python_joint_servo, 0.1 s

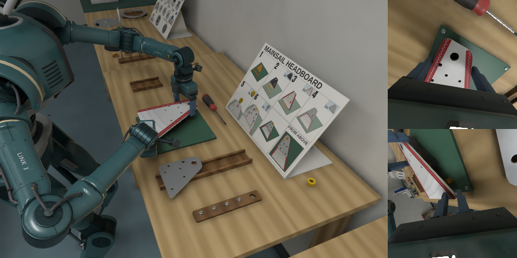R joints 39 58 -57 119 -90 53 49, 379 -106 896, 7 71 -70, -6 -70 -71, 21. L joints 70 18 -72 77 -112 96 82, 521 73 896, 0 1 -100, 45 -89 -1, 93. Torso joints 405. Base. Camera 394 -849 1541, 14 76 -63, 98 -18 0
right.servo_j([0.677, 1.015, -1.000, 2.076, -1.568, 0.921, 0.849])
right.gripper.move(0.021)
left.servo_j([1.214, 0.311, -1.263, 1.346, -1.955, 1.684, 1.431])
left.gripper.move(0.093)
torso.move(0.405)
base.move(0.000, 0.000, 0.000)

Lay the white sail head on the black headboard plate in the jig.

right.servo_j([0.668, 1.011, -1.004, 2.068, -1.574, 0.913, 0.839])
left.servo_j([1.208, 0.309, -1.268, 1.340, -1.960, 1.675, 1.429])
left.gripper.move(0.085)
